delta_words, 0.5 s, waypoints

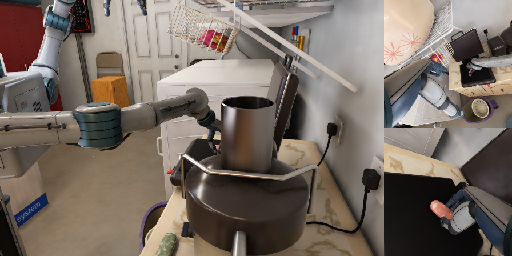R 89 389 831, 0 100 0, 91 0 43, 21, tips 16 32 121, 21 69 123, 4 67 123, -13 66 120, -27 64 108. L -205 -81 868, 0 100 0, -99 0 -17, 93, tips 15 10 122, 21 -103 119, 4 -105 123, -13 -106 119, -28 -102 98. Camera 479, -1 34 94, 100 3 0

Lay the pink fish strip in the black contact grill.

R down 6 tipaway 0 close 14t500511496i500495499m499496499r500499500l500500500
